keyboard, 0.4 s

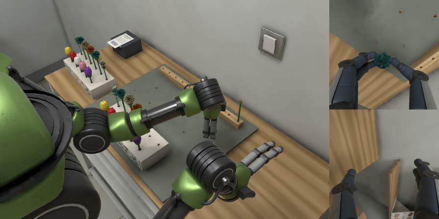R 186 675 438, 73 47 50, 34 -88 33, 126, tips 0 -75 146, 12 74 147, -12 74 147. L 94 815 710, 0 100 0, 28 0 96, 29, tips 0 22 145, 12 -24 146, -12 -24 146. Base. Camera 909, -6 70 71, 100 8 0

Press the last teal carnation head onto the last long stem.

L> d53 r61 w39 x15
